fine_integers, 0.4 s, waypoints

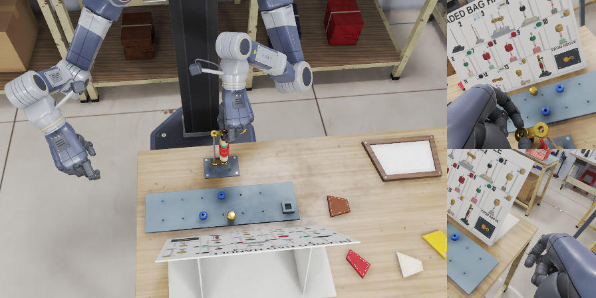R 528 -270 203, -9 33 -94, 97 26 0, 28, tips 16 17 107, 16 76 108, 6 44 74, -10 40 66, -22 39 59. L 444 53 173, 2 -22 -97, -97 -24 4, 6, tips 19 -31 107, 19 -60 109, 6 -45 62, -10 -42 56, -22 -42 51. Base. Camera 1102 -10 1101, -55 5 -83, 9 100 0
52834,-27024,20344,-17291,-22599,-3085,2752,1608,1741,10652,1627,7629,10756,632,4358,7409,-988,3999,6577,-2159,3921,5941,44389,5305,17288,23405,-18187,2267,629,1867,-3108,10731,1893,-5954,10867,645,-4520,6233,-1038,-4231,5612,-2197,-4161,5116,0,0,0

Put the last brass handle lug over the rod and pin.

52839,-27028,20340,-17292,-22601,-3081,2756,1624,1728,10660,1596,7685,10734,634,4375,7373,-991,3990,6577,-2162,3922,5928,44471,5302,16240,23412,-18187,2280,543,1876,-3010,10728,1884,-6058,10867,647,-4523,6225,-1037,-4148,5613,-2143,-4124,5115,4,5,1
